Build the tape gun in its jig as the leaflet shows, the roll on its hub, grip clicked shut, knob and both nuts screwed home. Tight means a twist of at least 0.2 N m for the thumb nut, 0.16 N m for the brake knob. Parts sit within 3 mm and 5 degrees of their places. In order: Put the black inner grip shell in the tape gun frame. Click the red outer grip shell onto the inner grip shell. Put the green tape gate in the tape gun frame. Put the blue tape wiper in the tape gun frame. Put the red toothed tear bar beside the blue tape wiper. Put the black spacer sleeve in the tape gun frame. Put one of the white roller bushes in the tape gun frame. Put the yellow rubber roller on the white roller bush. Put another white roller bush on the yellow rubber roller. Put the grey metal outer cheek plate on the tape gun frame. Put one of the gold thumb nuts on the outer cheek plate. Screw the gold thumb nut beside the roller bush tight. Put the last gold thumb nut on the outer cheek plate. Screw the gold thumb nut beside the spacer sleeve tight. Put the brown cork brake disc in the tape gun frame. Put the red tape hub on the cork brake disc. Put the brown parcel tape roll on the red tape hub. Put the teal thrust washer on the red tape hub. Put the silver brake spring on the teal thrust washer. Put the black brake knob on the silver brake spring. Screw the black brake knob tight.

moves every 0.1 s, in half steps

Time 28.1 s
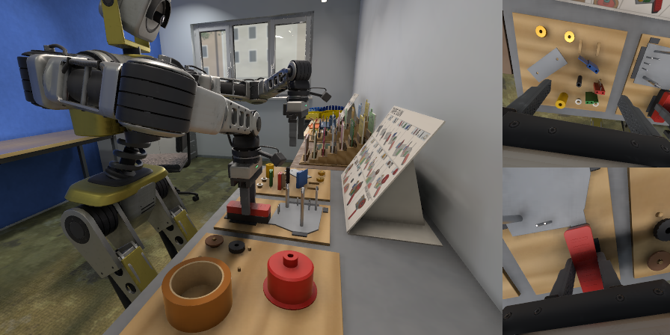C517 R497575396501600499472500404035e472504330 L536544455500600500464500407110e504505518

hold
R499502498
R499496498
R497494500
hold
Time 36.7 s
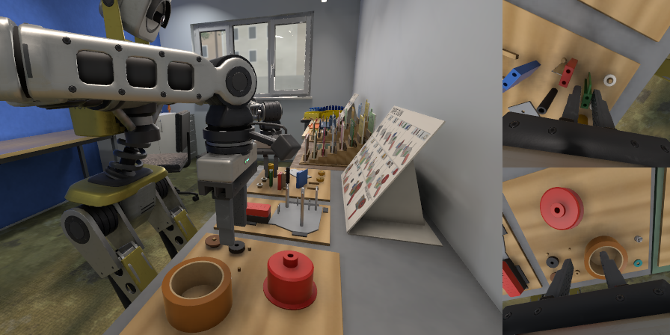C517 R493554335500600500472500404044e430492300 L514574455500600500401500511019e493523524

hold
hold
L500500500500500500481
hold
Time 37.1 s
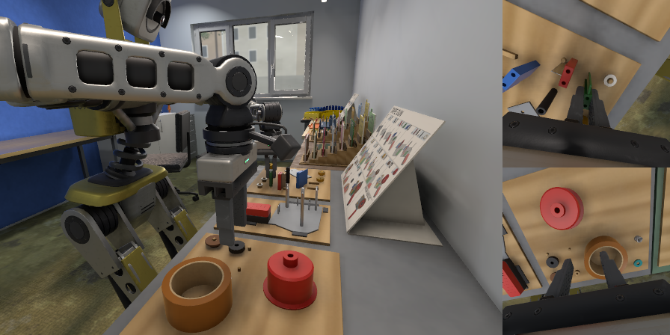C517 R493554335500600500472500404044e430492300 L514574456500600500401500511010e493523524

hold
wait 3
L500486500
L500468497
L500446497
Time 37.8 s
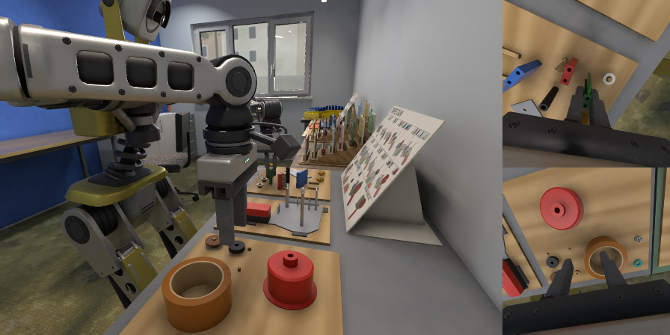C517 R493554335500600500472500404044e430492300 L514572455500600500401500511011e494522524

L497432497498502501500
L500430494498512501500
L502438487501528502500
L504456468501558502500e533482468
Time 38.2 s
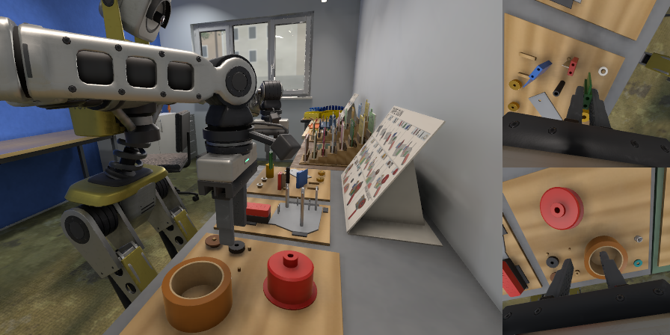C517 R493554335500600500472500404044e430492300 L515556454500600500402500522011e498518522

L505474454500586500500e540474457
L505488445499600498500e540466457
L504494441499602498500e537472452
L504498441500604500500
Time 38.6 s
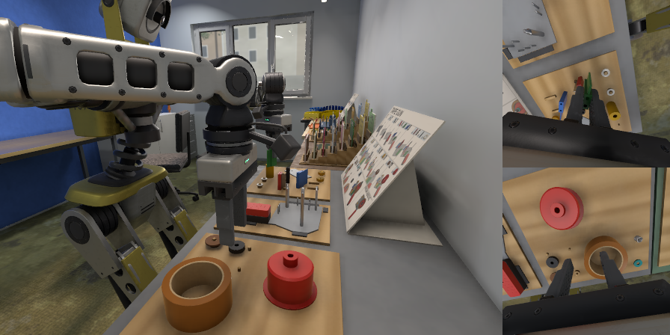C517 R493554335500600500472500404044e430493300 L515553442500600500440500580011e506512512

L503500442500604500500
L501498443499604498500
L501496443497604500500
L501496443498604501500
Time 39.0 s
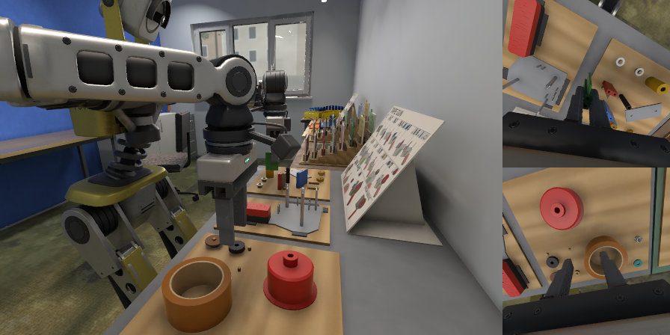C517 R493554335500600500472500404044e430493300 L516552429500600500515500599011e511511500

L501496443500604500500
L501496443499604498500
L504496444499604498500
L504498444500604500500
